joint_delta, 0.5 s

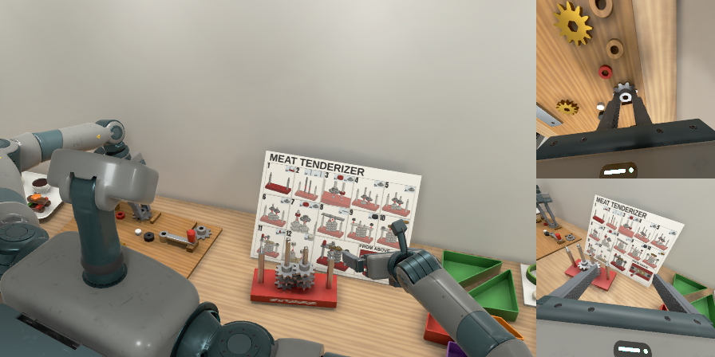R joints 96 77 -100 128 -112 31 -156, 608 -272 228, 65 53 -55, 63 -78 0, 128. L joints 80 59 -91 72 -72 74 -79, 653 458 35, 2 -34 -94, 100 5 0, 25. Torso joints 734. Base. Camera -460 -565 1169, 73 39 -57, 49 -87 2

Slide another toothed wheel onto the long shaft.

R508501502500513506494500 L569513487523513548527475 T493 B500500500
